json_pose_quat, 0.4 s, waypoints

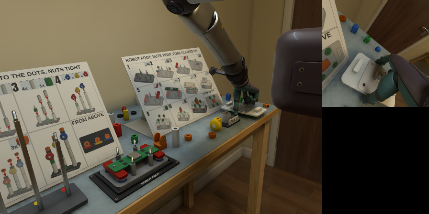R 456 -420 20, 0 -4 -100, 0 -100 4, 92, tips 15 -7 124, 24 101 126, 6 100 125, -10 40 66, -21 39 59. Base. Camera 54 396 329, 71 -63 -31, -68 -73 -6
{"arm": {"position": [0.456, -0.420, 0.020], "rotation": [0.022, 1.000, 0.000, -0.001], "gripper": 0.092, "thumb": [0.015, -0.007, 0.124], "index": [0.024, 0.101, 0.126], "middle": [0.006, 0.100, 0.125], "ring": [-0.010, 0.040, 0.066], "little": [-0.021, 0.039, 0.059]}, "base": [0.000, 0.000, 0.000]}

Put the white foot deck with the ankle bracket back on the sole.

{"arm": {"position": [0.456, -0.420, 0.033], "rotation": [0.021, 1.000, 0.000, -0.001], "gripper": 0.074, "thumb": [0.016, 0.028, 0.126], "index": [0.023, 0.082, 0.128], "middle": [0.006, 0.083, 0.125], "ring": [-0.010, 0.040, 0.061], "little": [-0.020, 0.040, 0.055]}}
